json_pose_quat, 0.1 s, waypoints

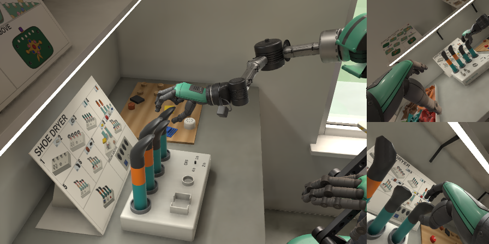R 655 -317 222, 50 -36 -79, 64 -45 62, 44, tips 15 17 124, 23 76 125, 7 77 125, -10 40 66, -22 39 59. L 553 245 312, 41 -46 -79, -52 59 -62, 96, tips 15 12 123, 21 -106 124, 4 -106 125, -13 -107 122, -28 -104 102. Base. Camera 988 580 806, -33 -77 -54, -92 39 1
{"right": {"position": [0.655, -0.317, 0.222], "rotation": [0.291, 0.839, 0.435, 0.149], "gripper": 0.044, "thumb": [0.015, 0.017, 0.124], "index": [0.023, 0.076, 0.125], "middle": [0.007, 0.077, 0.125], "ring": [-0.010, 0.040, 0.066], "little": [-0.022, 0.039, 0.059]}, "left": {"position": [0.553, 0.245, 0.312], "rotation": [0.117, -0.338, 0.883, -0.305], "gripper": 0.096, "thumb": [0.015, 0.012, 0.123], "index": [0.021, -0.106, 0.124], "middle": [0.004, -0.106, 0.125], "ring": [-0.013, -0.107, 0.122], "little": [-0.028, -0.104, 0.102]}, "base": [0.000, 0.000, 0.000]}

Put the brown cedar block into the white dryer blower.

{"right": {"position": [0.637, -0.310, 0.252], "rotation": [0.289, 0.840, 0.435, 0.148], "little": [-0.021, 0.040, 0.059]}, "left": {"position": [0.552, 0.245, 0.312], "rotation": [0.117, -0.338, 0.883, -0.304]}, "base": [0.000, -0.001, 0.000]}
